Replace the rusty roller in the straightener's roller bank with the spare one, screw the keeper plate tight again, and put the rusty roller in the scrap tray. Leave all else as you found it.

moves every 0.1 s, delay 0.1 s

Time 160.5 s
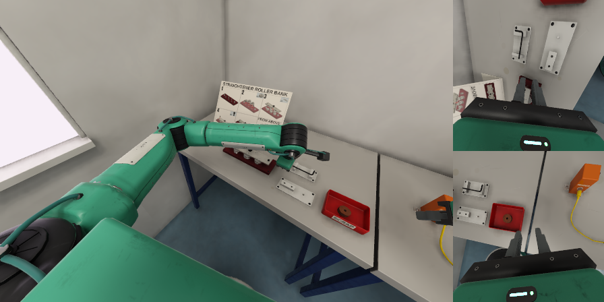C543 R632600291513590542595500470030e655560180 L563612352530587540447550431014e456577353

done
